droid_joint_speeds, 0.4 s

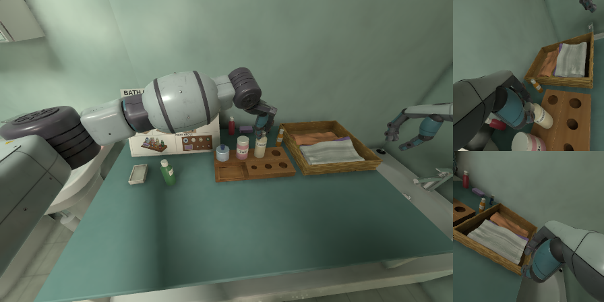R joints -19 80 60 107 81 -61 9, 616 -638 188, 5 0 -100, 100 0 5, 26, tips 22 35 153, 30 81 154, 6 82 155. L joints 115 17 -82 95 59 -62 37, 766 -204 148, 6 -4 -100, -71 70 -7, 11, tips 21 -41 153, 30 -78 154, 6 -66 154. Torso joints 371. Base. Head -6 41. Camera 239 -8 528, 75 -7 -66, -10 -100 0

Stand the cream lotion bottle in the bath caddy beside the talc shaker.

[0.00, 0.00, 0.00, 0.00, 0.00, 0.00, 0.00, 0.77, 0.000, 0.000, 0.000, 0.000, 0.000, 0.000, 0.000, 0.000, 0.000, -0.02, 0.00, -0.01, -0.01, -0.02, 0.01, 0.00, 1.00, 0.000, 0.000, 0.000, 0.000, 0.000, 0.000, 0.000, 0.000, 0.000, 0.000, 0.000, 0.000, 0.000, 0.00, 0.00]
